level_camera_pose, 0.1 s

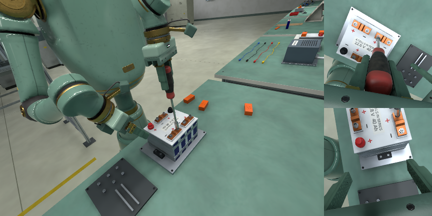R -137 305 346, 34 86 37, 73 0 -68, 94. L -12 192 409, 6 100 -5, -44 -2 -90, 29. Base. Camera 504, -9 57 82, 99 15 0
R466576337534586537573500432094 L497548352506600495456498410029 B500500500

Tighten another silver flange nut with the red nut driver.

L497548352506600495502495400020
